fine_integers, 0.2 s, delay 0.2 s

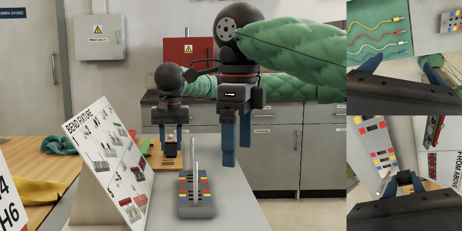R 794 24 117, 0 0 -100, 100 -4 0, 36. L 678 452 233, 0 0 -100, -42 -91 0, 110. Camera 802 1063 420, -2 -98 -20, -100 2 -2
79396,2363,11746,-22614,-21805,95,3585,67849,45176,23304,-30681,6748,30,11000

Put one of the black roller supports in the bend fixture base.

77178,9326,11644,-22626,-21830,-10,0,67849,45180,23302,-30685,6754,26,11000
